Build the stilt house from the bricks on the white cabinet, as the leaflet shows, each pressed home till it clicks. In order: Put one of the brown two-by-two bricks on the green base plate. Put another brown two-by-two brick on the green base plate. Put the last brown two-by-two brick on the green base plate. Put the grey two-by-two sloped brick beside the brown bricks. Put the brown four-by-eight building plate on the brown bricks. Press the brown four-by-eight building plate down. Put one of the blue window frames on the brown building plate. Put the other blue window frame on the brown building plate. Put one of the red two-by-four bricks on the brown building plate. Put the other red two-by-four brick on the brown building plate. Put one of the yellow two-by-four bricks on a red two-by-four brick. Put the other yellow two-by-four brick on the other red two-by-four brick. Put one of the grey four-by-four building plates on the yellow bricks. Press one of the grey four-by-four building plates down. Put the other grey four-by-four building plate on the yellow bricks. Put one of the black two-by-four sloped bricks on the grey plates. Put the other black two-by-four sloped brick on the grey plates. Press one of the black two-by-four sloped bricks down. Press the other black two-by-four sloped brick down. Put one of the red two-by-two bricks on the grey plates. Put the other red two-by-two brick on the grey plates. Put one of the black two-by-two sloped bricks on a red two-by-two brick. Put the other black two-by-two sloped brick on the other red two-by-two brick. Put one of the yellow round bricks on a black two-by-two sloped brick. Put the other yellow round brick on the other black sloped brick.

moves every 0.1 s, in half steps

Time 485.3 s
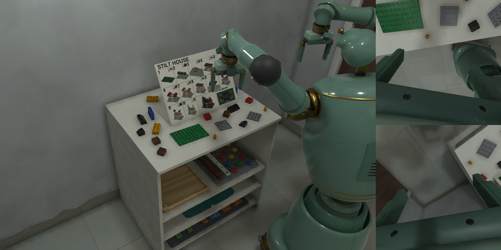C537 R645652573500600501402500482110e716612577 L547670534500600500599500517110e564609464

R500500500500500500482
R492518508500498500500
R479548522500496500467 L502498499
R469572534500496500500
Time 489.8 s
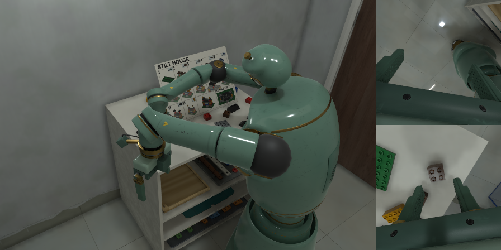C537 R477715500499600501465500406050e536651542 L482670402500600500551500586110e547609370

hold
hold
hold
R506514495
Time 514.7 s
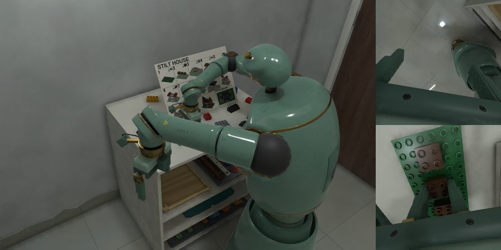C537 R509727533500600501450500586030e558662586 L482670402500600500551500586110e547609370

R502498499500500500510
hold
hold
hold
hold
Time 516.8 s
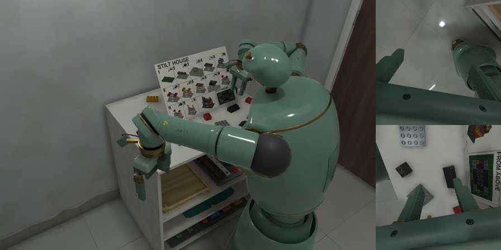C537 R568698579488599492441499581049e639658604 L482670402500600500551500586110e547609370

R545500600497496503500
R537506604496496502500
R532508606499496503500
R531508609499496503500
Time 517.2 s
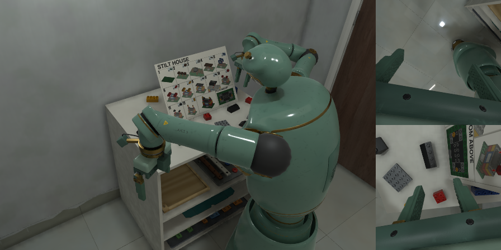C537 R575699600486598489438500579049e652662599 L482670402500600500551500586110e547609370

R531510609499496503500
R531510609497496503500e506506499
R530510607497496503500e498504501
R528508608499496503500e490500507
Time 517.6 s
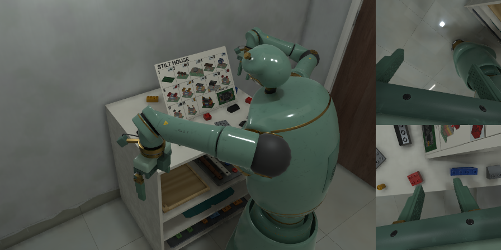C537 R581701619484598486436501577049e654663598 L482670402500600500551500586110e547609370

R529508605500496504500
R532510606500496504500
R530510607499496503500
R522512604499496503500
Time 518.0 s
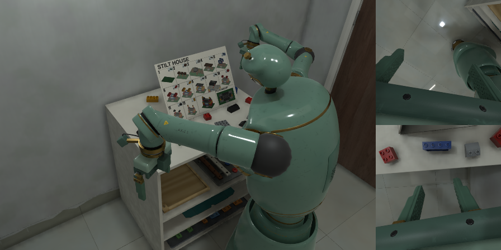C537 R588703644482597483434500575049e648662601 L482670402500600500551500586110e547609370

R497522591
R467534574e423488530
R432540535502500499500
R412540500
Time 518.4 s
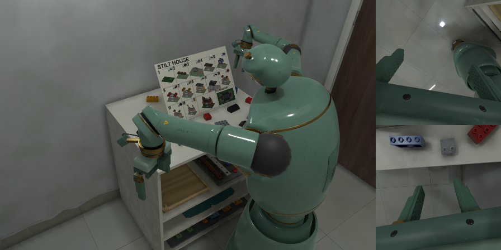C537 R579710655481597482433501574049e633660606 L482670402500600500551500586110e547609370

R407544478
R412544475
R434544479
R457540486
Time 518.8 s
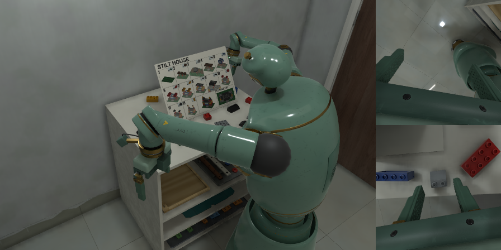C537 R563720651482597483433500574049e624662608 L482670402500600500551500586110e547609370

R480526494
hold
hold
hold
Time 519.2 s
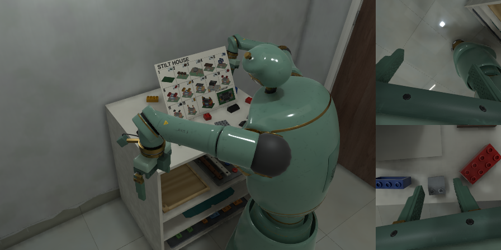C537 R561722650481597483433500574049e623663609 L482670402500600500551500586110e547609370

R501508493500510500500
R503516488500518500500
R503520492500516500500
R504520498
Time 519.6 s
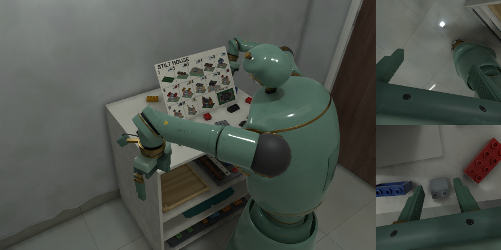C537 R562725649480597485440500580049e625664608 L482670402500600500551500586110e547609370

R502520499
R500516500
hold
hold
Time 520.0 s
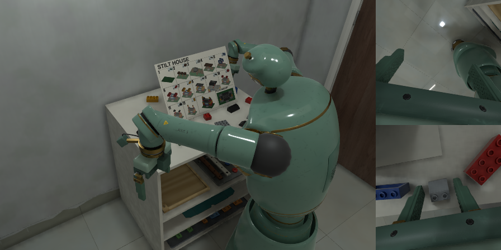C537 R562728649480597485440500580049e625665608 L482670402500600500551500586110e547609370

hold
R502500499501500502460
R502500499501500502460
R502498499500500500460
R500498500500500500490
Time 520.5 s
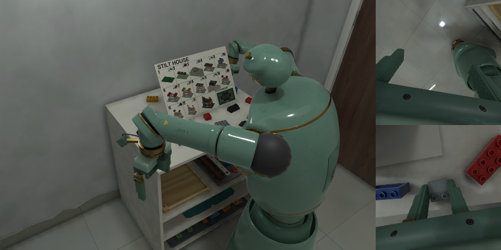C537 R562728649479597485440500580030e626665608 L482670402500600500551500586110e547609370

R500500500500500500490
R500500500500500500490
hold
R502498499
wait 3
R519468504
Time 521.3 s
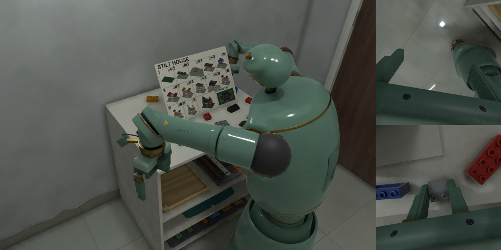C537 R562728649479597485440500580030e626665608 L482670402500600500551500586110e547609370

R541440513
R568434520
R588448525
R599454521
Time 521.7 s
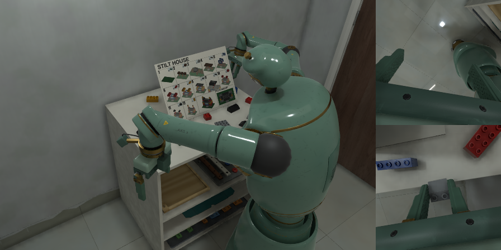C537 R574716653479597486440499580030e634662606 L482670402500600500551500586110e547609370

R595456508
R565458469499504498500
R529464428498510496500
R496472403498522496500
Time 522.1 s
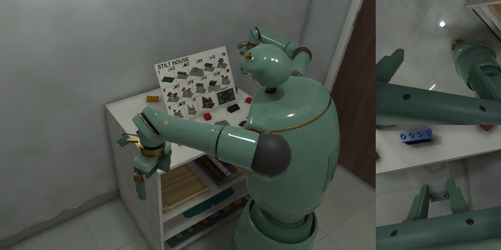C537 R588708647479597486443499582030e647662601 L482670402500600500551500586110e547609370

R475478395497532497500
R465482393497536497500e536508482
R462484390496538495500e523508488
R464484389496538495500e516508493
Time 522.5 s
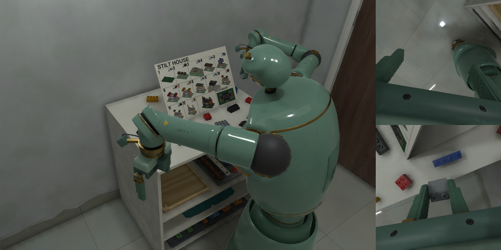C537 R582704626479597491465501594030e656663596 L482670402500600500551500586110e547609370

R465482393497538497500e506504495
R465482393495536498500e497500503
R464484394495536498500e486498508
R465482393495538498500
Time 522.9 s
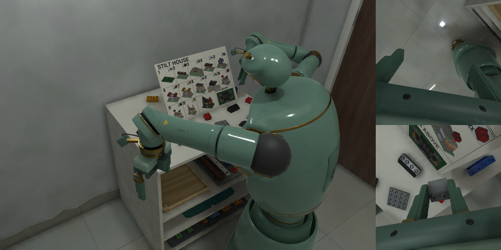C537 R575701604480598495491504600030e656664597 L482670402500600500551500586110e547609370

R465482393495538498500
R461484393494536496500
R454490396494536496500
R440500404495538498500
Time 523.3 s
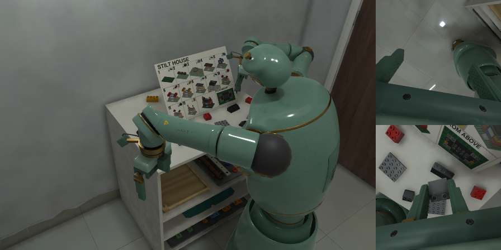C537 R566698582481598498519506598030e645660602 L482670402500600500551500586110e547609370

R427508414495538498500e384464539
R415516426495536498500
R408522436496536500500
R405526439494538501500
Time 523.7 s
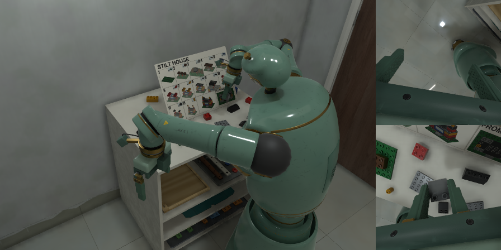C537 R549701567483598500544508589030e618654609 L482670402500600500551500586110e547609370

R405526444495538502500
R405528444495538502500
R403528445494538501500
R403528445494536501500
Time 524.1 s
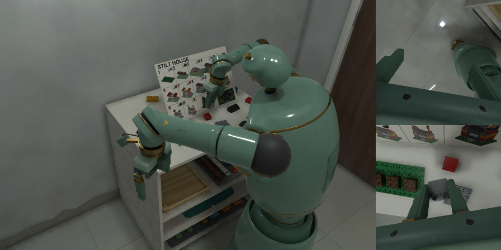C537 R529706556483598501567511574030e591655606 L482670402500600500551500586110e547609370

R403528445496536502500
R406530446496536502500
R414532449495534502500
R435536461497524503500
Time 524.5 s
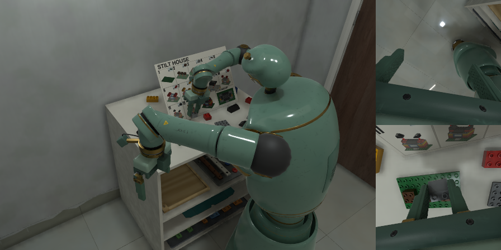C537 R510713546483599503583512554030e570659597 L482670402500600500551500586110e547609370

R458536475499512503500
R481526487
hold
hold
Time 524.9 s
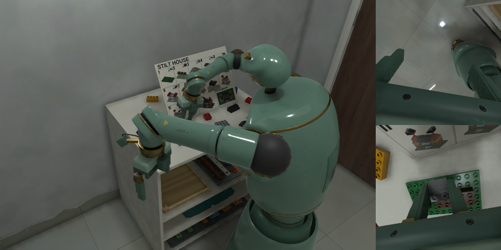C537 R504718543483598503586513550030e565662593 L482670402500600500551500586110e547609370

hold
R501514497500502500500
R503526497
R502530495498500501500
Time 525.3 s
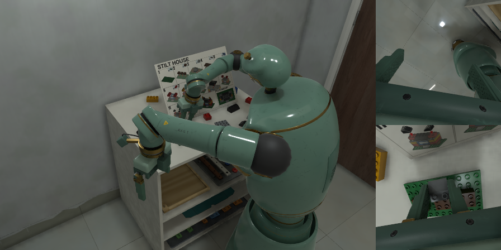C537 R505720543483598503586513549030e565664593 L482670402500600500551500586110e547609370

R501526493
R500520496
R498512496
hold
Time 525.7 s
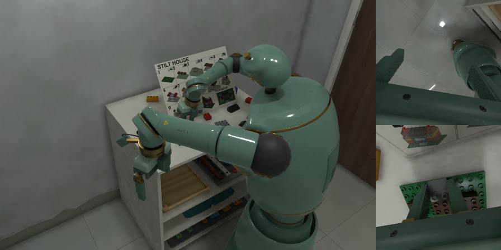C537 R504725542482598503586514549030e564667593 L482670402500600500551500586110e547609370

R501502497
R499500498
R496500495
R497500493
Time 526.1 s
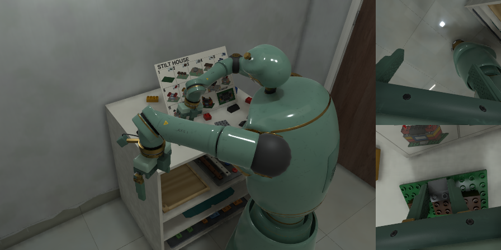C537 R504725541482598502586514549030e564667592 L482670402500600500551500586110e547609370

R502500490502500499500
R503500492506500499500
R501502493510500498500
R500504496515500495500
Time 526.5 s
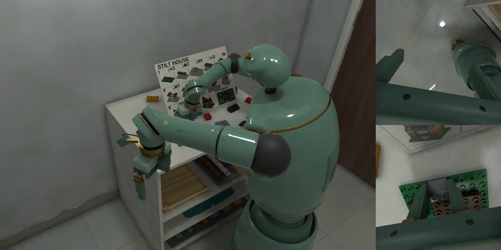C537 R504726539483598506586512550030e561666590 L482670402500600500551500586110e547609370

R501506497522500495500
R501508497522500495500
R501510497515500495500
R501514497509500496500
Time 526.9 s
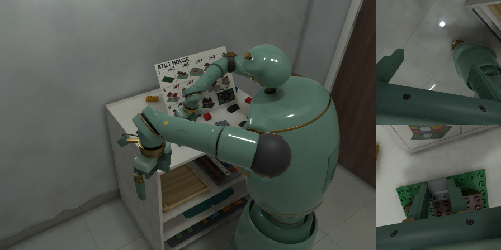C537 R504726539487597520586501551030e555662584 L482670402500600500551500586110e547609370

R502516499
hold
hold
R502506499
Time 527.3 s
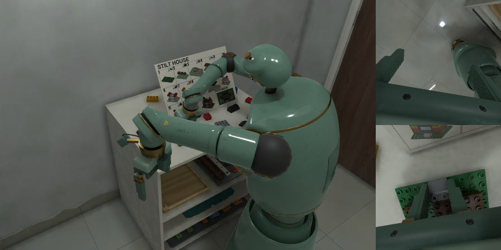C537 R504727539487597522586500551030e555662583 L482670402500600500551500586110e547609370

R502498499
hold
R500496500
hold
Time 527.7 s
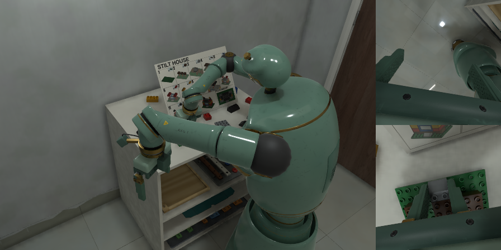C537 R504726539488597522586500551030e555662584 L482670402500600500551500586110e547609370

hold
R502498499500500500515
R502498499500500500510
hold
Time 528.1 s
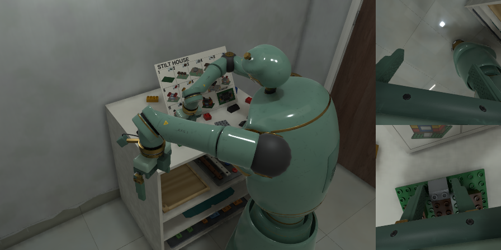C537 R504726539488597522586500551040e555661584 L482670402500600500551500586110e547609370

hold
R501500502
hold
hold
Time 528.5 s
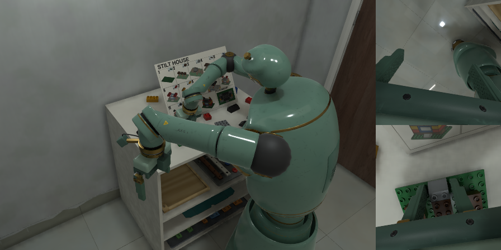C537 R504726539488597522586500551040e555661584 L482670402500600500551500586110e547609370

R502466499
R502432499
R502408499
R502402499500500500540
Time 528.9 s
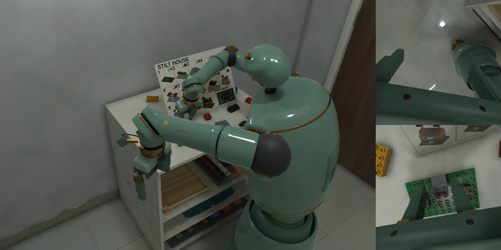C537 R504712539487597522586500551040e556654584 L482670402500600500551500586110e547609370

R499398498500500500540
R500398500500500500540
R502402499500500500512
R502414499
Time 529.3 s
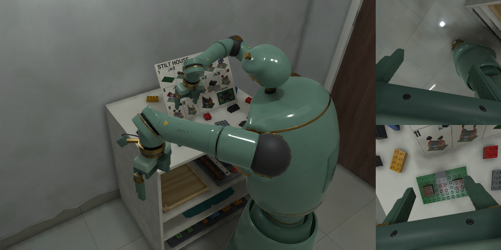C537 R504691539487597521586500551082e558641583 L482670402500600500551500586110e547609370

R500446500
R500480500
hold
hold
hold
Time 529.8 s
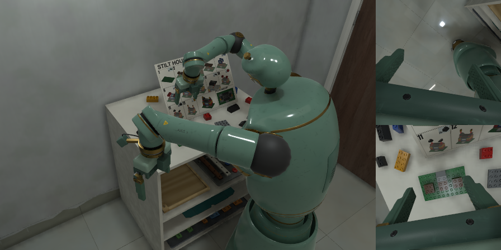C537 R504687539487597521586500551082e559637582 L482670402500600500551500586110e547609370

hold
B499499501
B497494505
B493488509
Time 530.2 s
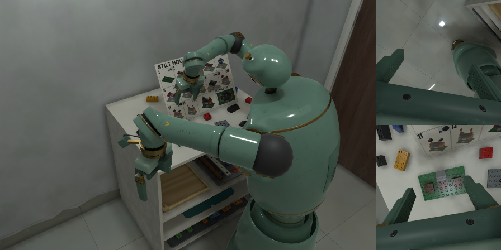C537 R505687539487597521586500552082e559637582 L484670401501600500550500586110e548609370

B488481514
B484474519
B481468523
B479462527
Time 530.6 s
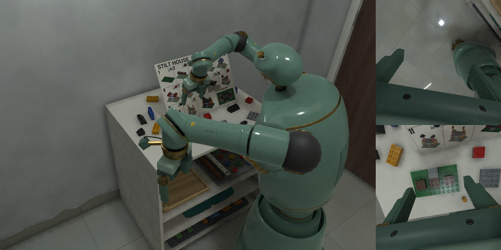C537 R512687539486597521583500556082e563637585 L499670401500600500545500589110e563609373

B476457531
B473453534
B471450536
B470447538
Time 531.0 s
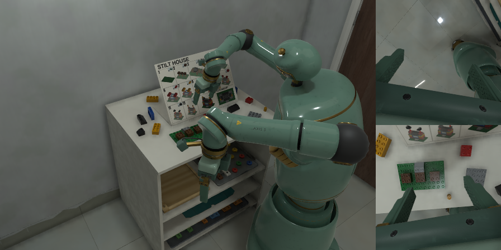C537 R525687540484597519576500564082e571637591 L526670402500600500536500593110e591609380

B469445539
B469444539
B469444539
B469446539
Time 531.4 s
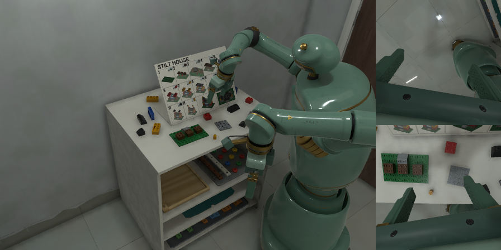C537 R539687544482597517569500573082e579637599 L556670407500600500525500597110e623609392

B470448538
B472451535
B474455532
B476459529
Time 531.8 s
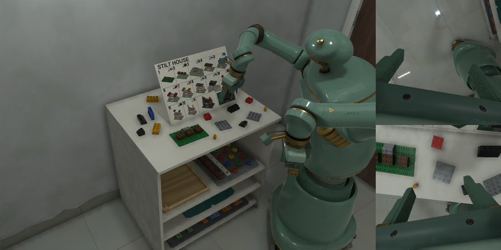C537 R551687548480597515561500579082e585637607 L581670413500600500515500599110e651609406

B479464526
B483470522
B486476517
B490482512
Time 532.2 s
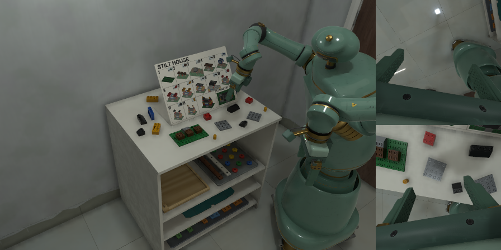C537 R557687551479597514557500582082e589637613 L595670418500600500510500599110e667609416

B493489508
B497494504
B500491502
B501479504
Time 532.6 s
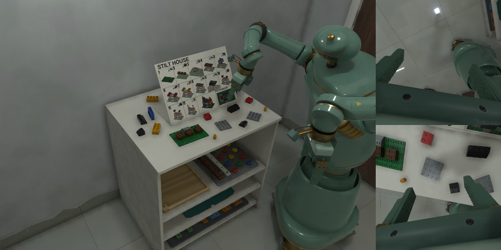C537 R559687553479597514555500583082e589637615 L599670420500600500508500600110e671609420

B501465507
B501453509
B502444511
B502438512
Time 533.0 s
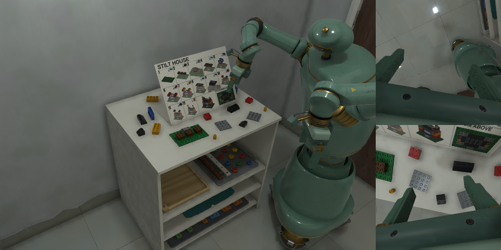C537 R559687571479597513553500585082e588637631 L603670439500600500505500600110e675609438

B502436512
B501436512
B501441512
B501449510
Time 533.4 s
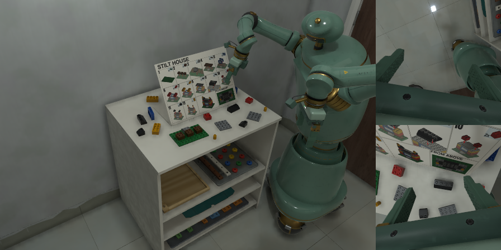C537 R559687592478597512550500587082e586637653 L607669462500600500502500600110e679609463

B501460508
B501473505
hold
hold
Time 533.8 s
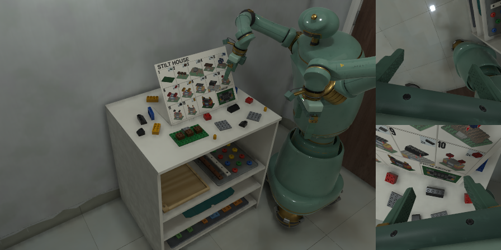C537 R559687600478597512549500587082e584637664 L608670470500600500501500600110e681609475

hold
hold
hold
R502460499499492498500
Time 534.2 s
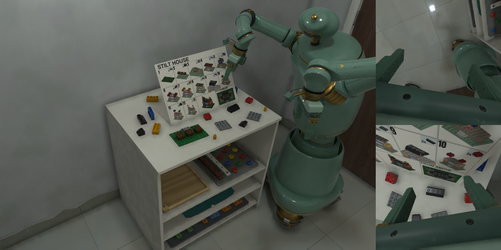C537 R559687599478597512549500587082e584637664 L608670470500600500501500600110e681609475

R501418497498484496500
R495392504498478496500
R487392515498478495500
R472400530498478495500
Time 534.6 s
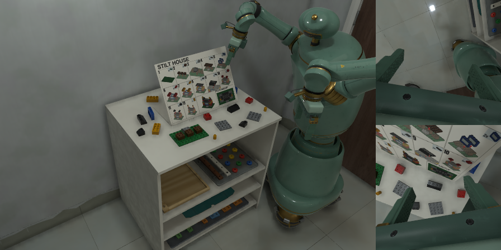C537 R557665601480598507534500594082e590626664 L609670470500600500501500600110e681609475

R459414545498478495500
R443438563498476495500
R432460574498476495500
R427480581500478496500
